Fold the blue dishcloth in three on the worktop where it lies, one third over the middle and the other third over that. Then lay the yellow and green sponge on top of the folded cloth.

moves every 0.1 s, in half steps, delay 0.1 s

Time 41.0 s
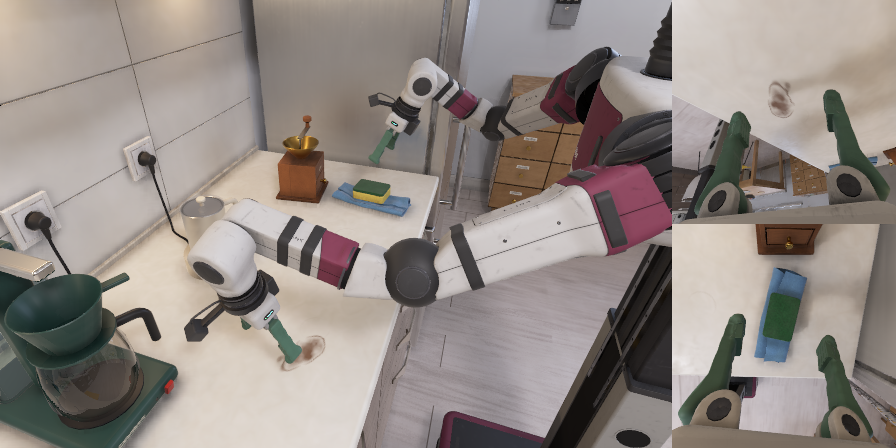C534 R531613505464591520547500588089e603591502 L474634364518596521424500565092e526585349

hold
hold
hold
hold
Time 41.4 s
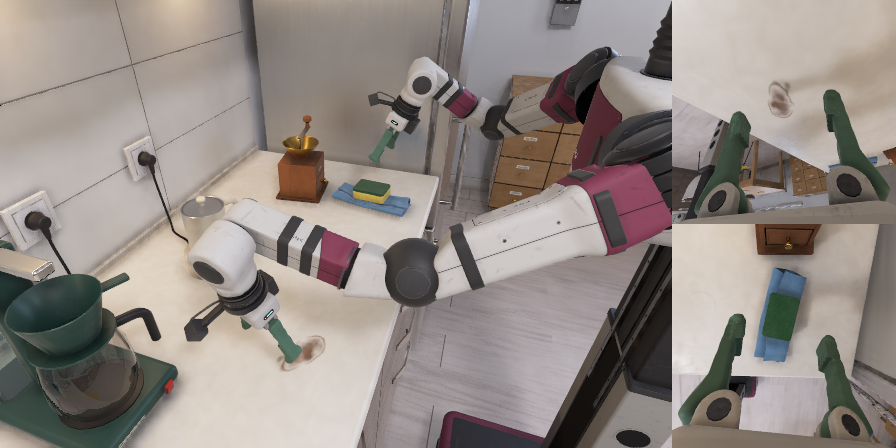C534 R531613506464591519547500588089e603591502 L474634365518596521424500565092e526585349

hold
hold
hold
hold
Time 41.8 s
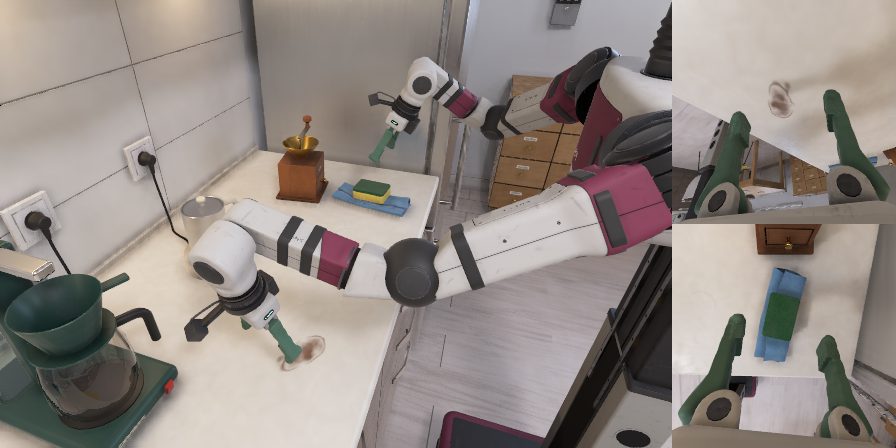C534 R531613506464591519547500588089e603591502 L474634364518596521424500565092e526585349

hold
hold
hold
hold
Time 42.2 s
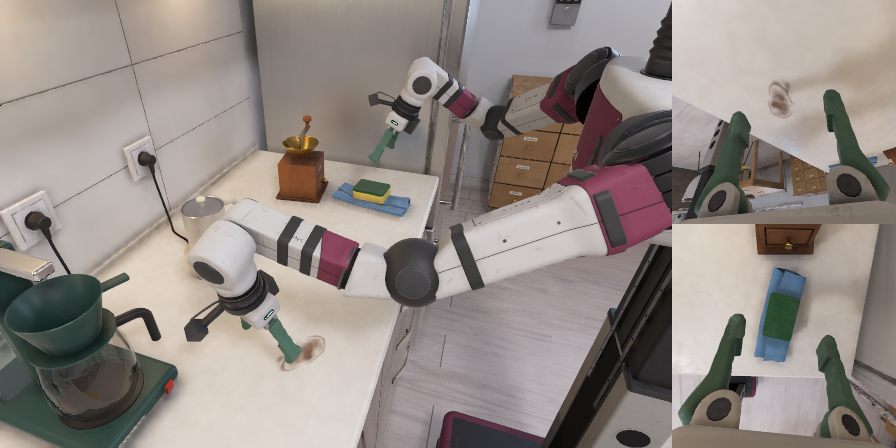C534 R531613506464591519547500588089e603591502 L474634364518596521424500565092e526585349

done
